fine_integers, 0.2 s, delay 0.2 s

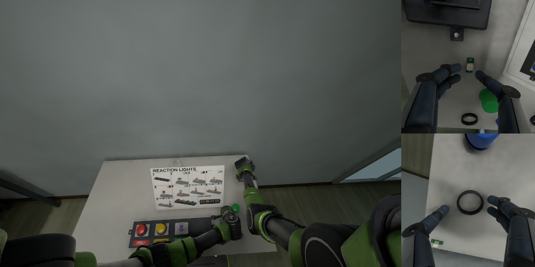R 554 -339 35, 0 0 -100, -42 91 0, 70, tips 0 -44 145, 12 43 147, -12 43 147. L 292 -155 39, 0 0 -100, 100 -1 0, 24, tips 0 21 146, 12 -19 146, -12 -20 147. Base. Camera 111 -6 1025, 66 -4 -75, -6 -100 0
55356,-33931,3473,-6735,30651,59,7004,0,-4421,14536,1152,4282,14667,-1151,4305,14684,29160,-15532,3878,22277,22117,-5,2378,0,2116,14564,1151,-1939,14618,-1152,-2005,14672,0,0,0

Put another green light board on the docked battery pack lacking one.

55335,-33961,3461,-6739,30647,57,7054,0,-4444,14536,1151,4313,14669,-1151,4335,14686,29378,-15310,2509,22306,22148,-33,2424,0,2162,14510,1152,-1971,14627,-1151,-2009,14617,8,3,-5
